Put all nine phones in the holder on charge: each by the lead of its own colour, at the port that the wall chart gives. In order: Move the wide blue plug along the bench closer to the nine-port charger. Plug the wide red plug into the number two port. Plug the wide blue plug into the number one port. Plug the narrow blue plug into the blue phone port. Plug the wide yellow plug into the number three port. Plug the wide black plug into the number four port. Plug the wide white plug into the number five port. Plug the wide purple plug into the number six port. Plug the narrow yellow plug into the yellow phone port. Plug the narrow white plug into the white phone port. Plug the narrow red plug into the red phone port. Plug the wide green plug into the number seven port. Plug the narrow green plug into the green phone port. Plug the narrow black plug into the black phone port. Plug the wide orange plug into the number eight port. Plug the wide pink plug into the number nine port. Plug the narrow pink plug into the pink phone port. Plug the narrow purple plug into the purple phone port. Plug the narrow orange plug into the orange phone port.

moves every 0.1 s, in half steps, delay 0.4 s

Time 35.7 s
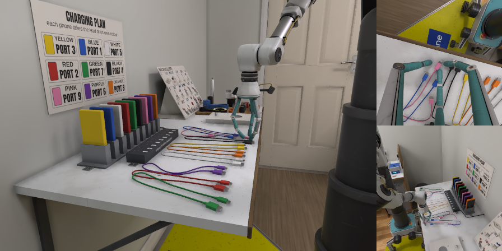C514 R554566471500600500447500415022t500471700i511504700m490508700e613434508

R503498500
R501482498
R500464500500504500500
R493458502500516500500m500499501
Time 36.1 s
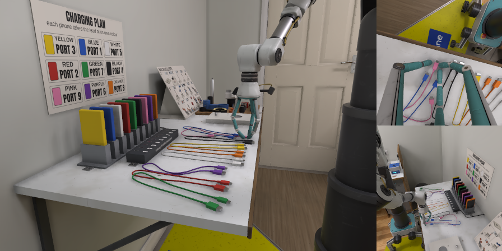C514 R554566471500600500447500415019t500471700i506500699m490507700e613434508

R488464503501530498500m499499501
R484478505501540498500
R481490506501546498500
R481498506500548497500
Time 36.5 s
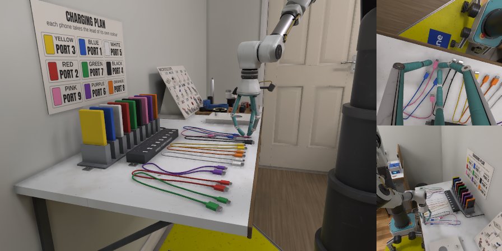C514 R553560471500600500443500418019t500471700i506500699m489507700e615431509

R480500507500548497500
R480500507500548497500
R478498506501548498500
R479500504501550498500
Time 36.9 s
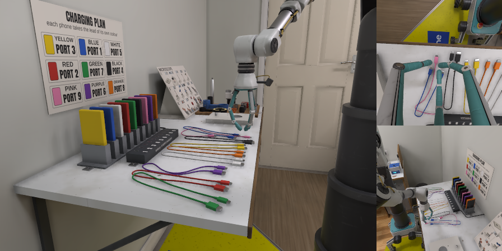C514 R550558472501600500426501433019t500471700i506500699m489507700e614431509

R481500506501550498500e480508500
R482500507501548498500
R481500506501548498500
R480500507501548498500
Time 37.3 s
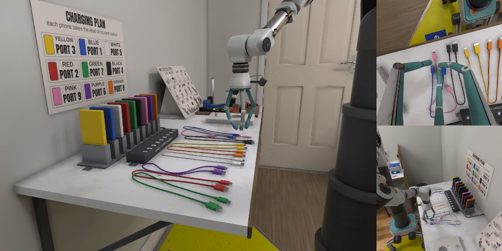C514 R546558473503600500409502458019t500471700i506500699m489506700e612433508

R481500506501548498500
R482500507501548498500
R482502507500548497500
R482504507500548497500
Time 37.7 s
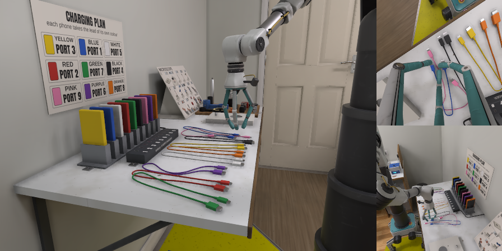C514 R543557475504600499401504486019t500471700i506500699m489506700e609434508

R485508506501548498500
R489514502501548498500
R494520501501548498500
R499526502501550498500
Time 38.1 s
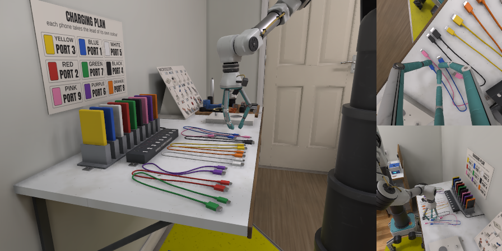C514 R539558476505600498402506518019t500471700i506500699m489506700e607435508

R500528500500546500500
R503522500500532500500
R501512498500516500500
hold
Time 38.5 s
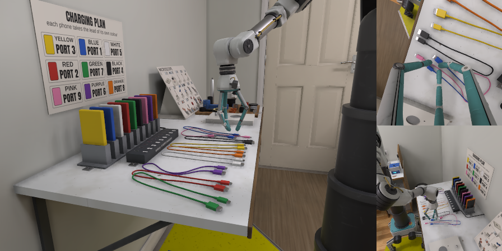C514 R538561476506600497411507546019t500471700i506500699m489506700e606438507

hold
hold
Rt500498500i503505500
Ri505506500
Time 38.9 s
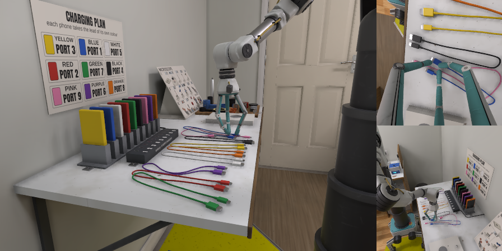C514 R538563476506600496417507555019t500471700i506500699m489506700e606440506

Rt500498500i504506500
hold
hold
Ri501500500
hold
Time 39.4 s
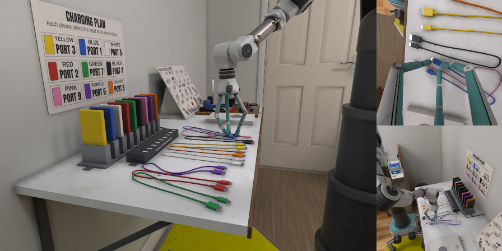C514 R538563476506600496417507555024t500469700i510505699m489506700e606440506

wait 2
R498506496498498496500
R493512492496496495500
R492516491496496495500
R495514494
R500512497
R501510498
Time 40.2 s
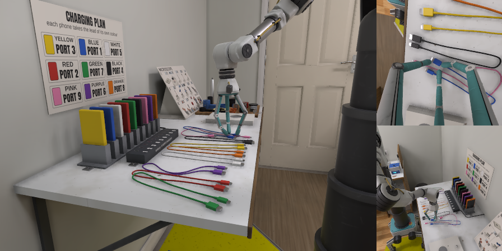C514 R538564476507600496416509554025t500469700i511506699m489506700e605441506

R501508498
hold
Rt500501499m500501500
Ri500501501m500502500
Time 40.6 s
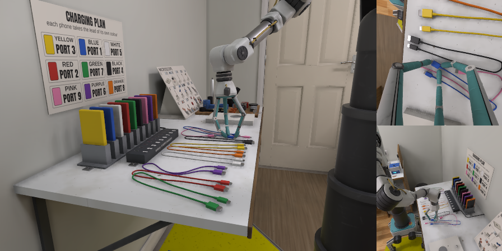C514 R537566475509599495416510553025t500469700i511506699m489506700e603442505

Ri500502501m500503500
Rm500504501
Rt500500501i501503502
Rt500499501i500502502m502501501
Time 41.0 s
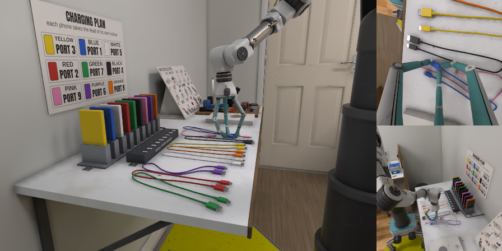C514 R537566475509599495416510553025t500469699i511506699m488506699e603443505

Rt500499502i492497502m510495501
Rt500499501i490495501m509494502
Ri488494500m509492501
Rt500501499i486494497m511492498
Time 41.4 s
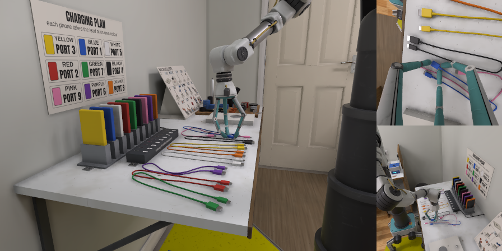C514 R537565475509599495416510553025t500469700i510506700m489508700e603443505

Rt500502498i485495494m511492495
Rt500503497i489500494m507496495
hold
hold
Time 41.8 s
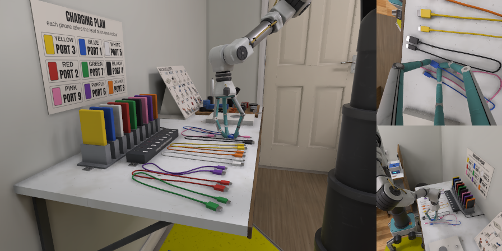C514 R536565475508600495416509553018t500468701i507502703m494503703e603442506

hold
R504506501500500497500
R502506501492500487500
R499504504485500476500e449512492
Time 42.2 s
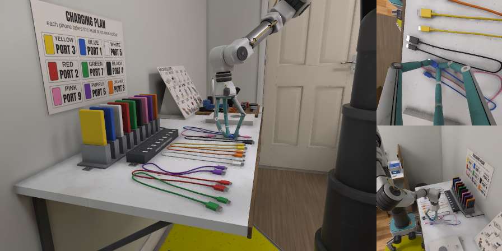C514 R536565475508600495416510553016t500470698i507501700m493501700e603443505

R496504505480500467500
R496504505478500463500t500498502i498503499m502503499
R496504502478500463500i497505499m503505499
R496506502478500463500i496507498m504507498
R493506502478500463500i495506498m506506498
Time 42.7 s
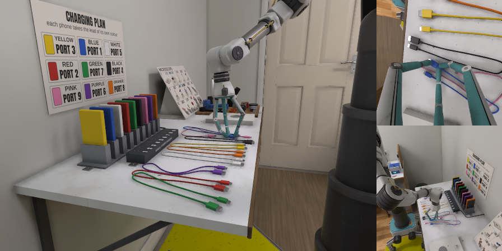C514 R536565475517598490417519552016t500471698i506501700m493501700e597444505

R493508502478500463500i493504499m507504499
R493508502478500463500i492501500m509501500
R494510501478500466500i490499501m510499500
R498508499485498476500i490497501m511496500
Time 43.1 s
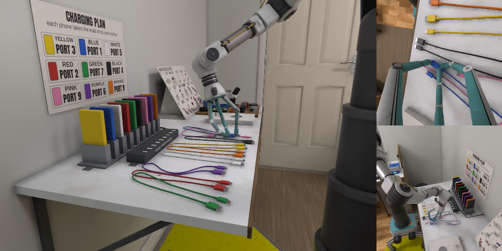C514 R537565475537590477424543548020t500468699i507505699m493505699e585449500

Ri489495499m512495498
Ri489496497m514496496
R507504498500500500500i489498494m515497493
Ri493502495m512501494
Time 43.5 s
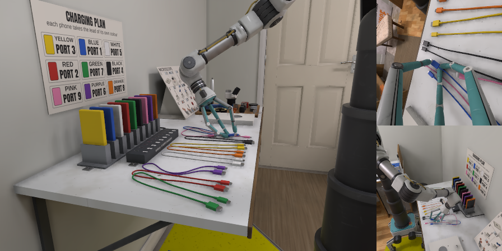C514 R536565475554577466435564541018t500468699i506504701m493504701e571455492

Ri495506496m509504495
Ri493506496m508505495
Ri490505495m508503495
hold
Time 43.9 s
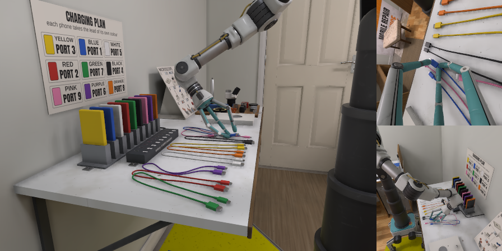C514 R537565475557574465437567539017t500468699i507502701m494502701e570456491

hold
hold
Ri495494500m504494500
Ri491490500m506489500
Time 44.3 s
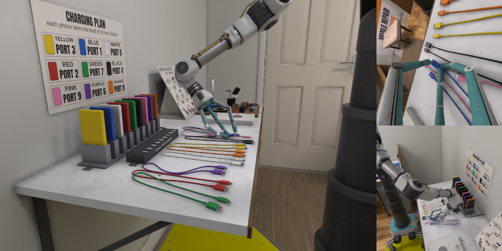C514 R537565475557574465437567539020t500468699i507506698m494506698e570456491

Ri493490501m507487501
Ri488492498m511490498
Ri484497495m515495495
Ri481504493m516503493
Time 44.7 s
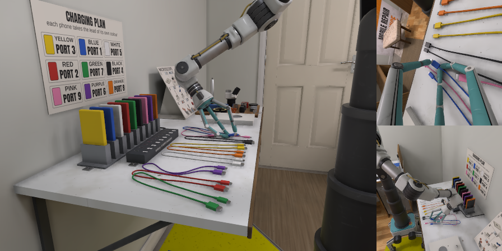C514 R537565475557574465437567539018t500468699i507501699m493502699e570456491

hold
hold
hold
hold
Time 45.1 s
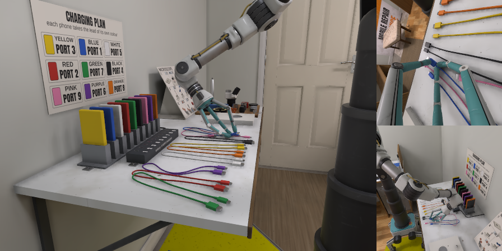C514 R537565475557574465437567539017t500468699i506497700m493497700e570456491

R503492500
R503482500
R502474501
R502474501
R503482500
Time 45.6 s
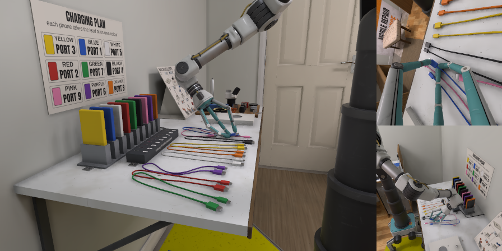C514 R537565475557574465437567539016t500468699i505501700m493501700e570456491

hold
R503498500
hold
hold
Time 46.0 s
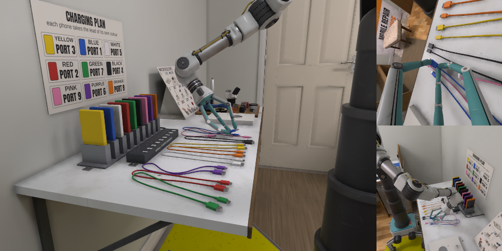C514 R537561475557575465437567540016t500468699i505501700m493501700e572454494

hold
Rt500514500i497501497m507501497
Ri497503496m510502495
Rt500514500i496504496m512504494
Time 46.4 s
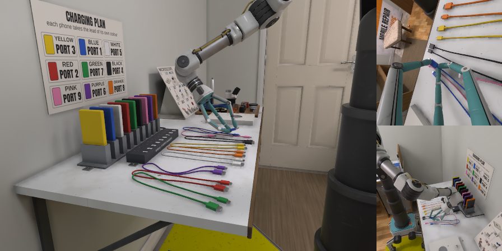C514 R537560475557574465437567539016t500468699i505501700m493501700e572453494

Ri490502494m514502493
Rt500506500i485498494m516498493
Rt500505499i481494494m516494494
Rt500505499i484495497m515491496
hold
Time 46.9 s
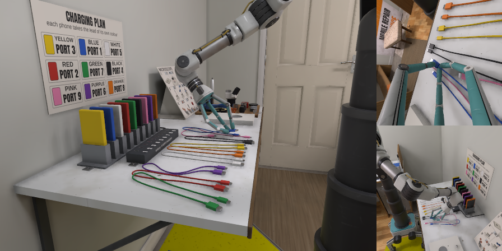C514 R537560475557574465437567539009t500485700i509506698m496506697e572453494

hold
Rt500498500i493497498m503497498
Rt500496500i489495496m504496497
Rt500496500i484493494m506495496
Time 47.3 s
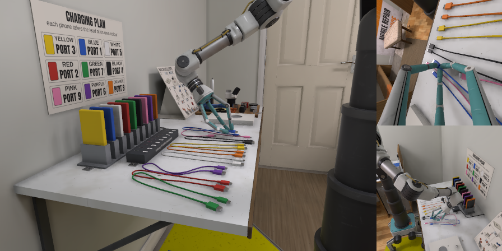C514 R537560475557574465437567539005t500488700i508504699m495504699e572453494

Ri481493492m510495494
Rt500501500i480495491m515497494
Rt500505500i479497491m520499493
hold
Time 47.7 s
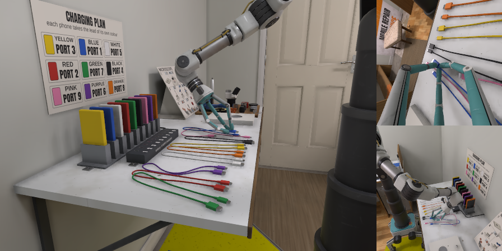C514 R537560475557574465437567539006t500485700i507502699m493501699e572453494

hold
hold
Rt500508499i498501499m508501500
Rt500514498i497501499m512501499
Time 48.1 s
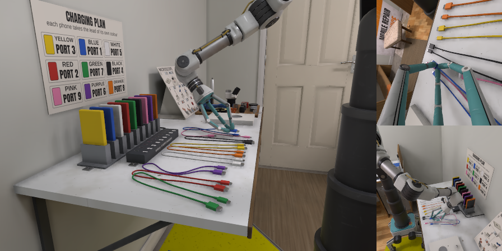C514 R537560475557574465437567539005t500485700i504501698m492501698e572453494

Rt500516497i495500498m516500498
Rt500513496i490497495m519496494
Rt500508497i485492493m520490491
Rt500499498i480490490m515485491
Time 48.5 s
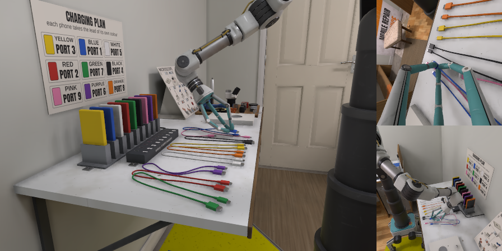C514 R537560475557574465437567539003t500492700i507504699m493505700e572453494

hold
hold
hold
Rt500497503i493502500m500496498
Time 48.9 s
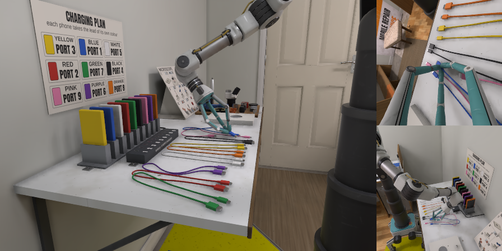C514 R537560475557574465437567539000t500496698i508503699m498507700e572453494

Rt500495504i488504499m500494496
Rt500495504i484505498m499492495
Ri485502497m504493495
Rt500502499i499497499m504500499
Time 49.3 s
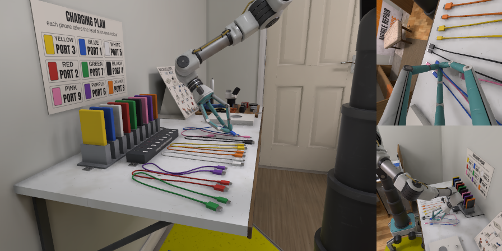C514 R537560475557574465437567539001t500492699i508500698m496504700e572453494

Rt500504497i507495500m502505502
Ri508495501m501506503
Ri505495500
hold
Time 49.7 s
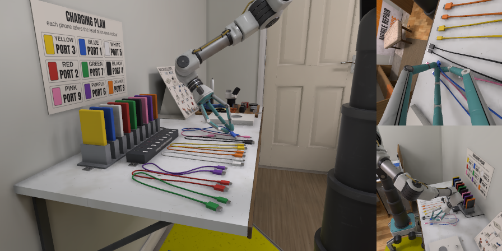C514 R537560475557574465437567539006t500487702i494507697m496495695e572453494

Rm501503501
hold
hold
R502506501
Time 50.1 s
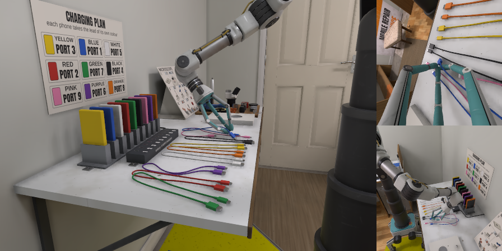C514 R537560475557574465437567539001t500490700i504504699m496499697e572453494

R503510502
R504514505
R505516506
R505516506
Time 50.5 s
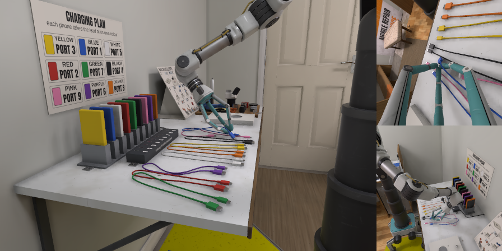C514 R537561475557574465437567539001t500490700i505503699m495501698e572454494

R504516505
hold
hold
hold
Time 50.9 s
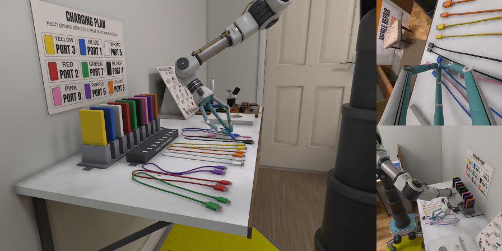C514 R537563476557574465437567539001t500490700i505503699m495501698e571455493

hold
Rt500492499i513507500m487510501
hold
Rt500494500i514508501m486509501
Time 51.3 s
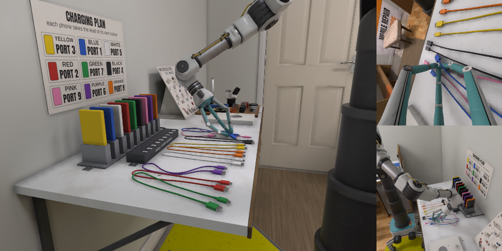C514 R537564477557574465437567539001t500490700i505503699m495501698e571455492

hold
hold
hold
Ri503502500
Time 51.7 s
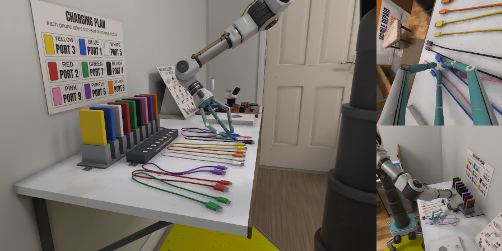C514 R537564476557574465437567539025t500483699i518510699m484509699e571455492

Ri503503500
Ri503503500
Ri502503501
hold
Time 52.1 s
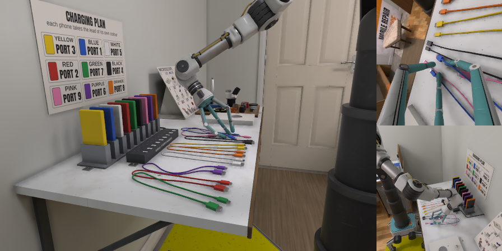C514 R537564476557574465437567539029t500482700i521511699m481510699e571455492

Ri500503502
hold
Ri499503502
hold
